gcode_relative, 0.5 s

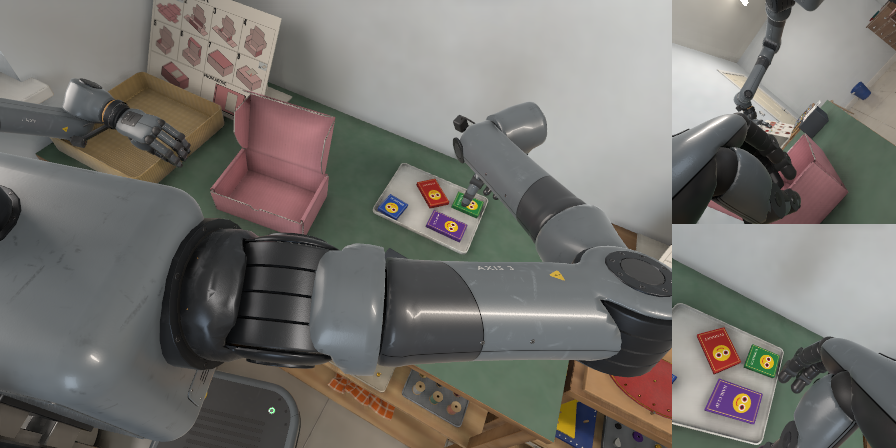R 521 -500 168, -21 15 -97, 81 -53 -26, 67, tips 17 5 123, 27 88 124, 6 88 125, -16 89 121. L 498 169 114, 4 -60 -80, 29 77 -57, 10, tips 17 -34 124, 25 -60 124, 6 -60 124, -14 -60 121. Base. Camera -66 -271 773, 58 6 -81, 19 -98 7

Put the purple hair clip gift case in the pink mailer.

T1 G91 G1 X0.0 Y0.0 Z0.0 A0.0 B0.0 C0.0 S67.2
T2 G91 G1 X0.3 Y-0.1 Z0.1 A0.0 B0.0 C0.0 S10.3
M100 (base) 0.3 0.0 0.1
